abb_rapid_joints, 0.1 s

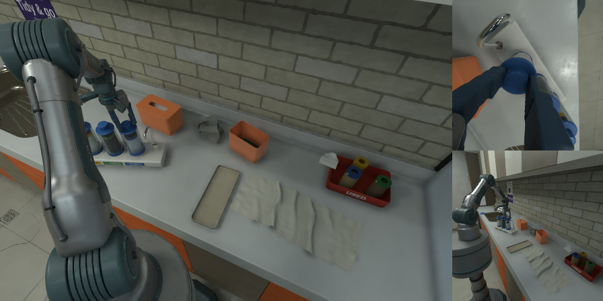R joints -49 44 87 0 49 -18, 434 471 212, -1 -1 -100, -92 39 1, 40. Torso joints 391. Base. Camera 49 -263 901, 56 33 -76, 53 -85 1
MoveAbsJ [-49.3,44.1,87.2,0.2,49.0,-18.0], vmax, fine, tool0;
g_MoveTo 40.2;
Set_torso [390.7];
Set_base [0.0,0.0,0.0];

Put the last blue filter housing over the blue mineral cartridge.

MoveAbsJ [-49.2,44.6,86.4,0.3,48.9,-3.1], vmax, fine, tool0;
g_MoveTo 30.9;
Set_base [0.1,-0.1,0.0];
